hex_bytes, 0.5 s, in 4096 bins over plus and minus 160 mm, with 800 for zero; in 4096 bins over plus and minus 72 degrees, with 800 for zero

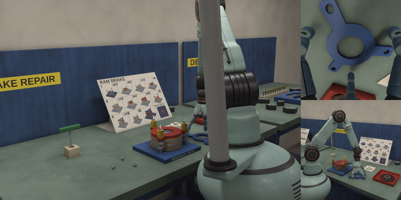R 239 466 1356, 0 100 0, -66 0 75, 142, tips 0 -80 147, 69 40 147, -69 40 147. Base. Camera 491, -1 21 98, 100 3 0

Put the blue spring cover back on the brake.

7FD7FF8A1800800800000800800800800800800800800800800800800
